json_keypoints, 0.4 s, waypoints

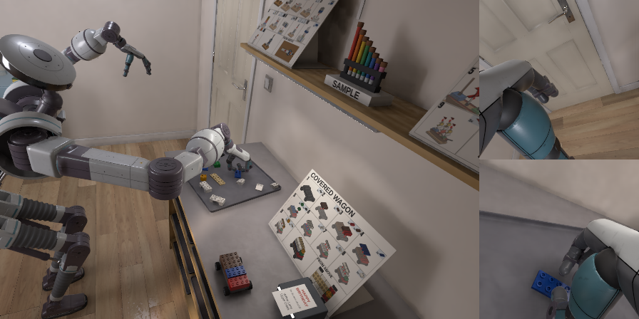R 927 -254 26, 0 0 -100, 86 -51 0, 10, tips 24 37 134, 26 79 135, 9 55 93. L 600 481 329, 0 0 -100, -98 -18 0, 119, tips 21 14 152, 30 -130 154, 6 -130 154. Camera 269 -1279 866, 46 71 -53, 87 -47 11
{"right": {"points": [927.2, -254.7, 145.9, 914.7, -246.7, 25.9, 940.1, -261.9, 25.9], "thumb": [24.4, 36.9, 133.5], "index": [26.2, 79.2, 135.2], "middle": [8.6, 54.6, 92.9]}, "left": {"points": [599.6, 480.8, 449.0, 531.2, 468.6, 329.0, 668.1, 493.1, 329.0], "thumb": [21.4, 13.5, 151.9], "index": [29.9, -129.6, 153.6], "middle": [5.8, -130.2, 154.5]}}

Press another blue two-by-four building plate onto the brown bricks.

{"right": {"points": [927.0, -252.1, 130.4, 914.6, -244.1, 10.4, 939.8, -259.2, 10.4], "thumb": [24.4, 37.3, 133.2], "index": [26.2, 79.4, 135.7], "middle": [8.6, 54.7, 92.1]}, "left": {"points": [599.6, 480.7, 449.0, 531.2, 468.5, 329.0, 668.0, 493.0, 329.0]}}
